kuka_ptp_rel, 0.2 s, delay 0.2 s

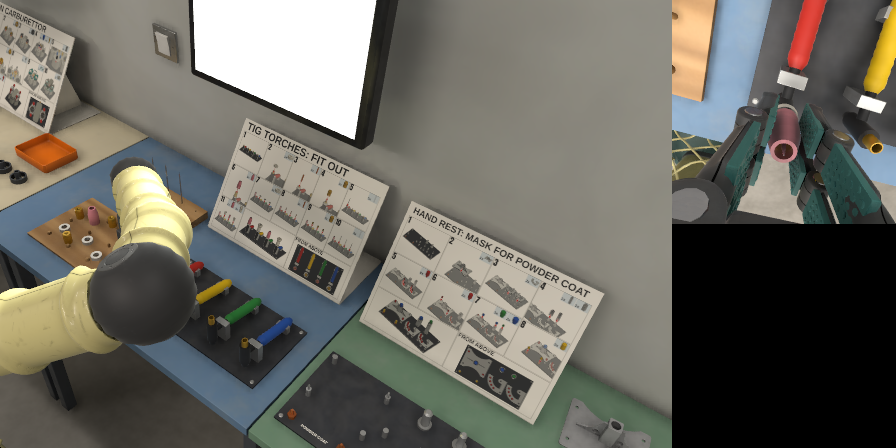R joints 144 51 38 128 -68 -68 58, 564 -248 119, 0 0 -100, 0 -100 0, 21. Torso joints 557. Base. Camera 21 -1010 1026, 66 39 -64, 57 -81 10

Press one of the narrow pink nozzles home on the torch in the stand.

PTP_REL {A1 -0.10, A2 -0.03, A3 -0.06, A4 0.02, A5 -0.11, A6 0.12, A7 0.05}
GRIP(0.4)
